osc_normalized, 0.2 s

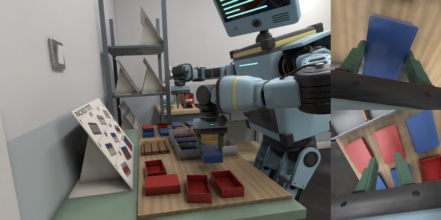R 417 -227 174, 0 18 -98, 99 -12 -2, 29. L 400 256 73, 0 0 -100, 100 -7 0, 64. Base. Camera 610 909 344, -8 -98 -16, -99 9 -5

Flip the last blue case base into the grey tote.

[0.013, 0.108, 0.000, 0.165, -0.008, 0.016, 0.47, 0.005, -0.053, 0.133, -0.110, -0.001, 0.014, -0.07, 0.000, 0.000, 0.000]
